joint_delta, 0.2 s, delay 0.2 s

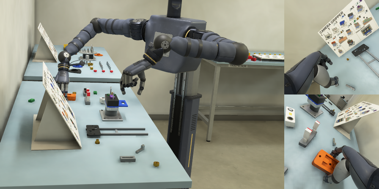R joints 74 85 -107 98 124 -34 -67, 421 -416 870, 0 0 -100, 62 79 0, 69, tips 15 5 125, 24 88 126, 7 88 125, -10 40 66, -21 39 60. L joints 90 65 -85 99 89 -58 3, 579 290 1088, 0 0 -100, -85 52 -1, 29, tips 15 -17 124, 15 -77 125, 6 -44 74, -10 -40 66, -21 -39 59. Torso joints 753. Base. Camera 1601 1382 1490, -68 -69 -27, -72 69 8

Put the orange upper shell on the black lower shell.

R500500500500500500500485t500508500i500494500m500491500l500500500 Lt500500500i500500500m500500500r500500500l500500500 B500500500
